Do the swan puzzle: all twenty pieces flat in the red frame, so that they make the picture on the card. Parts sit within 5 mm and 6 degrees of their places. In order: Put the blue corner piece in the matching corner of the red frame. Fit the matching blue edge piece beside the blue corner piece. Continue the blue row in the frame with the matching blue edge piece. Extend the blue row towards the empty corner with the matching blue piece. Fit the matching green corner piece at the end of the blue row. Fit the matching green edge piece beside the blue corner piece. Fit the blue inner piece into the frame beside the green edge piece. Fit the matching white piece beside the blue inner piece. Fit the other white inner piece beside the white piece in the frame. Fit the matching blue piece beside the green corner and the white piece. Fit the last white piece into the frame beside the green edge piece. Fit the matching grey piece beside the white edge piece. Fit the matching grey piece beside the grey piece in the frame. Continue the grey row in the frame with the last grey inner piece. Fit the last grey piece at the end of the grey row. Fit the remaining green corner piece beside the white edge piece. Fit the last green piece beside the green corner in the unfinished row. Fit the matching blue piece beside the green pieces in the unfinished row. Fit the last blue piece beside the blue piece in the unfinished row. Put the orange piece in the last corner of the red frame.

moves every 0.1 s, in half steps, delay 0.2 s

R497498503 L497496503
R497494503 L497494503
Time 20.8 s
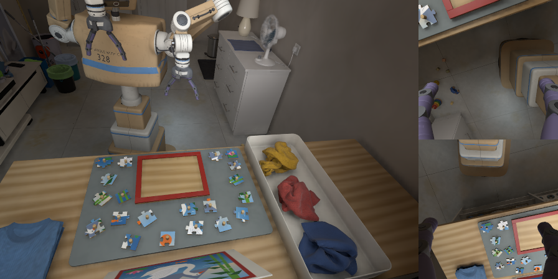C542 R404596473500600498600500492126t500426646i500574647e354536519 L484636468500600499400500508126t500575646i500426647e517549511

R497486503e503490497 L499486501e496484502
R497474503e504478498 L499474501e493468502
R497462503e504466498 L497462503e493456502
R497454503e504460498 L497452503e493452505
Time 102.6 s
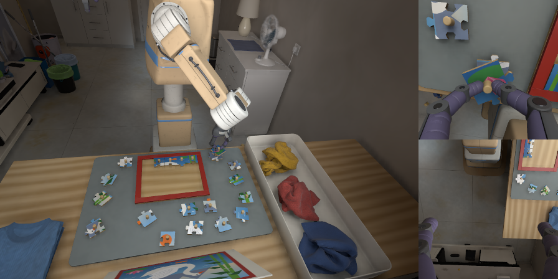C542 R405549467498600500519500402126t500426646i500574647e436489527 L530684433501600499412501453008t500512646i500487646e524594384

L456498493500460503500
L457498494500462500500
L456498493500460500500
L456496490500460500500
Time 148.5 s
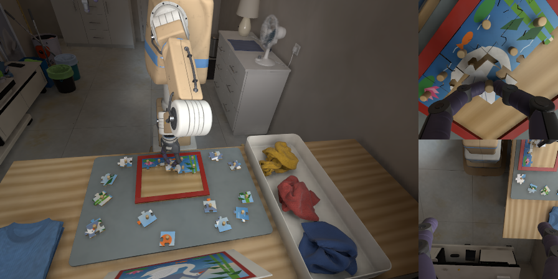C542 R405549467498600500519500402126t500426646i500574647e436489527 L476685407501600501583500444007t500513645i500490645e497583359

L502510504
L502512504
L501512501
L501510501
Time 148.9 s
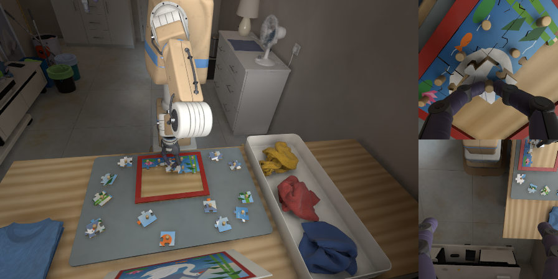C542 R405549467498600500519500402126t500426646i500574647e436489527 L476688407501600501583500444007t500513645i500490645e497585360

L501508501
L501504501
L501502501
hold
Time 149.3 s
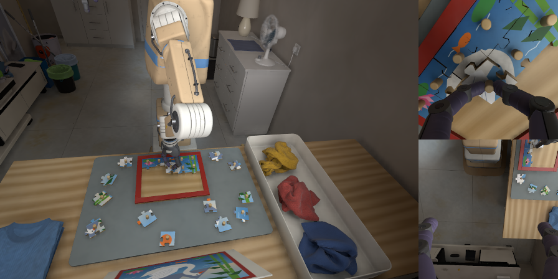C542 R405549467498600500519500402126t500426646i500574647e436489527 L476690407501600501583500444007t500513645i500490645e497587361

hold
hold
L502500504502500504500
L503500503503500505500
L503500503502500504500
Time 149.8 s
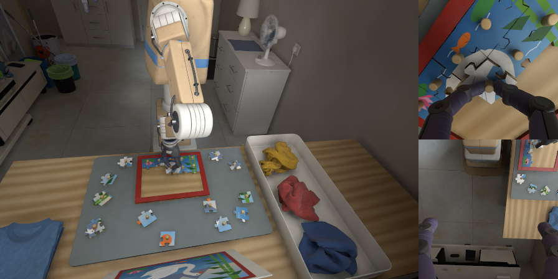C542 R405549467498600500519500402126t500426646i500574647e436489527 L476691407501600501583500444007t500513645i500490645e498587361

hold
hold
hold
L501498501
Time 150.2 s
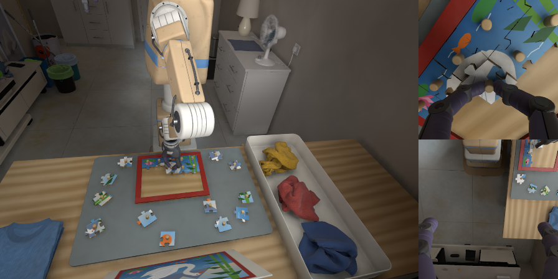C542 R405549467498600500519500402126t500426646i500574647e436489527 L476691408498600502583503445007t500513645i500490645e499586361

Lt500493498i500511495
L503500500
hold
L503500503
L502502504
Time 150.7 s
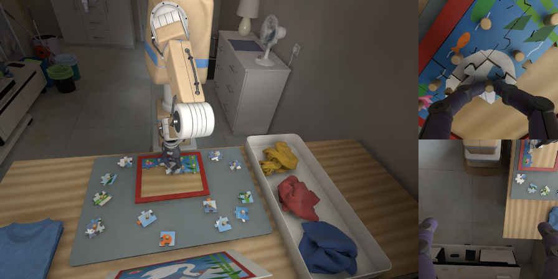C542 R405549467498600500519500402126t500426646i500574647e436489527 L476692407498600502583503444007t500513646i500490645e499586361

hold
hold
hold
L500500503498500496500
L499500501495500493500
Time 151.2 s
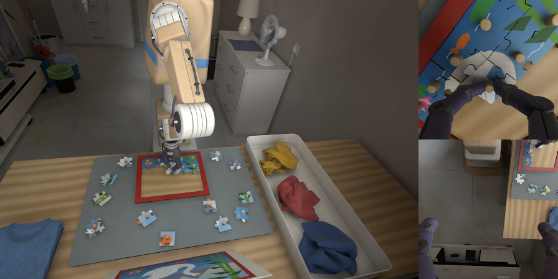C542 R405549467498600500519500402126t500426646i500574647e436489527 L476692407498600502583503444007t500513646i500490645e499587361

L499500501
L499500501
L501500501
hold
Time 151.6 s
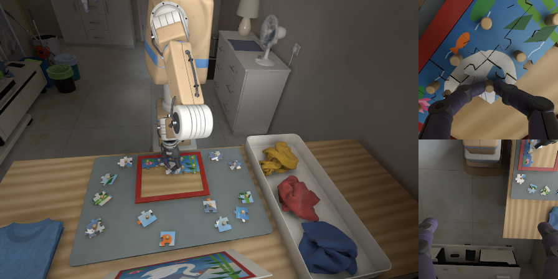C542 R405549467498600500519500402126t500426646i500574647e436489527 L476693407501600500583499444007t500513646i500490645e498588362

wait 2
Lt500497499i500505498
Lt500499500i500501500
Lt500502500i500498500
Lt500504500i500496500
Lt500509500i500491500
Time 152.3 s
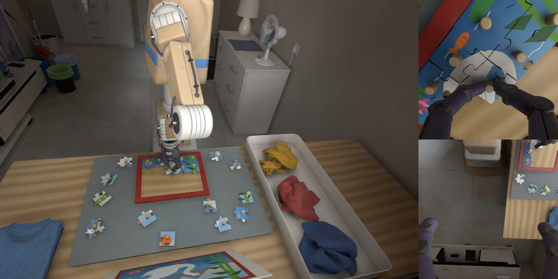C542 R405549467498600500519500402126t500426646i500574647e436489527 L476693407501600500583499444009t500514646i500488646e498588362

Li500490501
Lt500505500i500493501
Lt500501500
Li500498500
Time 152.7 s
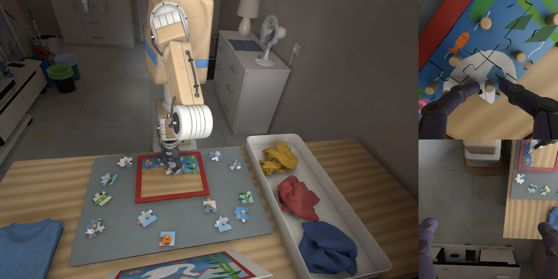C542 R405549467498600500519500402126t500426646i500574647e436489527 L476693407501600500583499444027t500523646i500479646e498588362

L500494503
L501488501
L501482501
L501474501
L501470501
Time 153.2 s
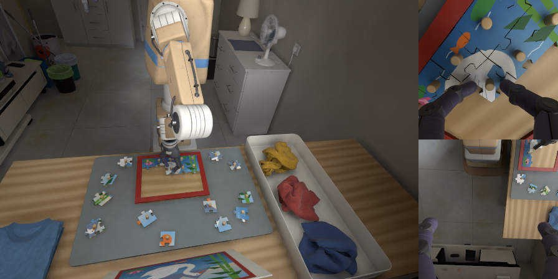C542 R405549467498600500519500402126t500426646i500574647e436489527 L476691407501600500583499444028t500523646i500478646e498587361

L501470501
L502476504
L502484504
hold
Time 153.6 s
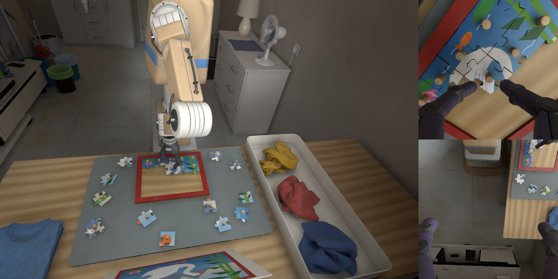C542 R405549467498600500519500402126t500426646i500574647e436489527 L476686407501600500583499444029t500523646i500478646e497584359

L501496501
hold
hold
L495498503500496500500
L485498505500492500500
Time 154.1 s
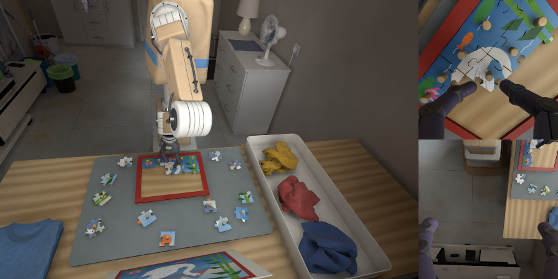C542 R405549467498600500519500402126t500426646i500574647e436489527 L476685407501600500583499444029t500523646i500478646e497584359

L469498507500484500500
L454498510500476500500
L440498510499468499500
L434498511499466499500
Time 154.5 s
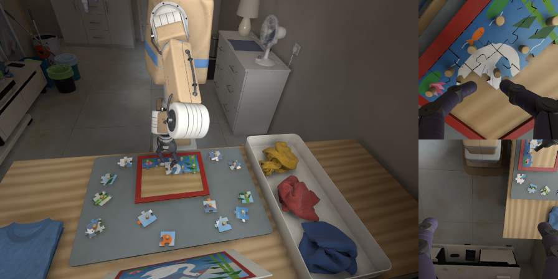C542 R405549467498600500519500402126t500426646i500574647e436489527 L469685408501600501589500454029t500523646i500478646e493588360

L430496512500464500500
L430498512500464500500
L429498514499464499500e428538524
L429500514499464499500e417524517
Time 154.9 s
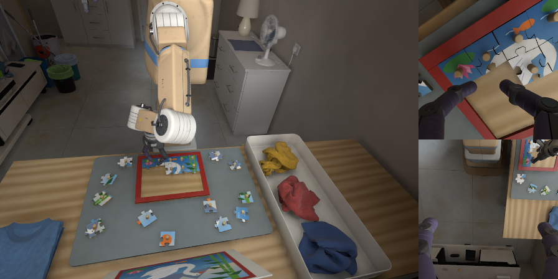C542 R405549467498600500519500402126t500426646i500574647e436489527 L455685410500600501598500478029t500523646i500478646e484598366

L428498511499462499500e419512513
L430496512500462500500e423504514
L429496514500464500500e426498514
L431496514500464500500e427492515
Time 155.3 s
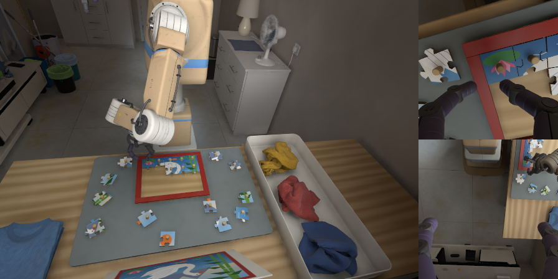C542 R405549467498600500519500402126t500426646i500574647e436489527 L439685412500600501600500505029t500523646i500478646e467601369

L438496512500468500500e437490513
L447496511499472501500e448490513
L461500508499480501500
L476504506500488500500e481496507
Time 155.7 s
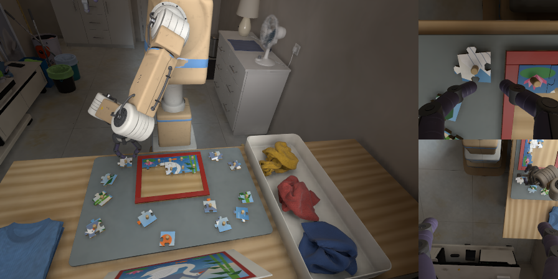C542 R405549467498600500519500402126t500426646i500574647e436489527 L425685415500600501596500528029t500523646i500478646e454600372

L492510503
L499516501
L503520503
L502520504
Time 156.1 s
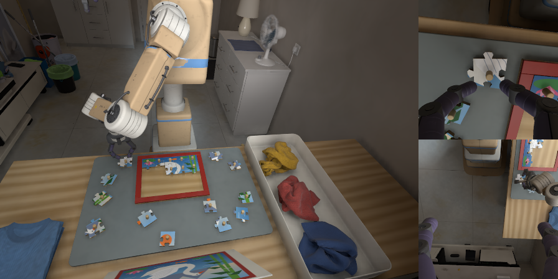C542 R405549467498600500519500402126t500426646i500574647e436489527 L422687415500600501594499533029t500523646i500478646e451600373

L502518504
L501518501
L501514501
L501508501
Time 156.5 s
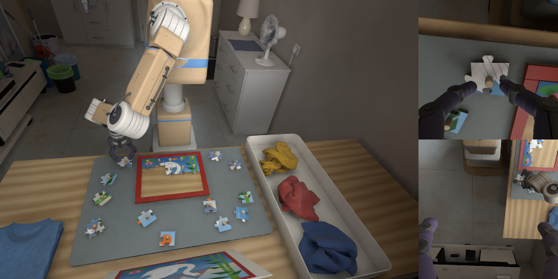C542 R405549467498600500519500402126t500426646i500574647e436489527 L422693415500600501594499533029t500523646i500478646e453602375

hold
hold
hold
L503500503
L503504505t500495500i500504500
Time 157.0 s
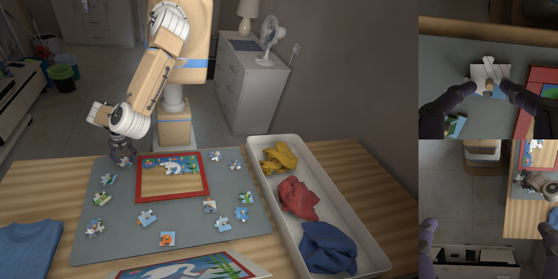C542 R405549467498600500519500402126t500426646i500574647e436489527 L422694415500600501594500533029t500523646i500478646e453602375

hold
Lt500495500i500504500
Lt500495500i500504500
Lt500495500i500504500
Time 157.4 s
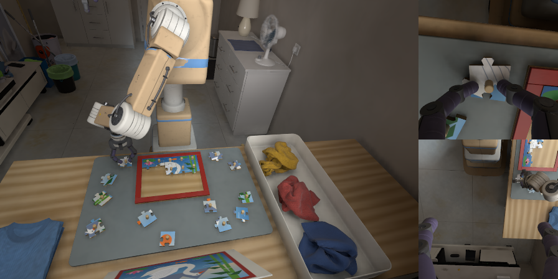C542 R405549467498600500519500402126t500426646i500574647e436489527 L422695415500600501594500533021t500518646i500481646e453602375

Lt500495500i500504500
Lt500499500i500504500
Li500504500
Li500504500
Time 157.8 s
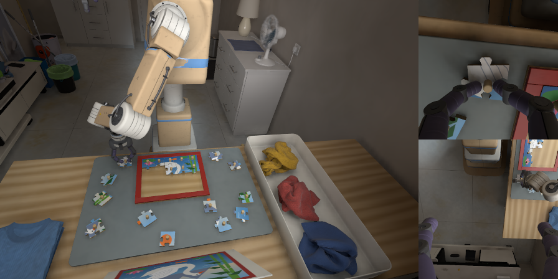C542 R405549467498600500519500402126t500426646i500574647e436489527 L422695415500600501594500533012t500514646i500485646e453602375

Li500504500
Lt500497499i500501500
Lt500494498i500505498
Lt500490496i500510495
Lt500490496i500512495
Lt500490496
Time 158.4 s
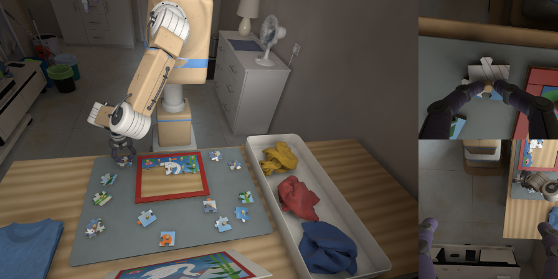C542 R405549467498600500519500402126t500426646i500574647e436489527 L422695415500600501594500533010t500514646i500488646e453602375

hold
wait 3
L501496501
L501486501
L501476501
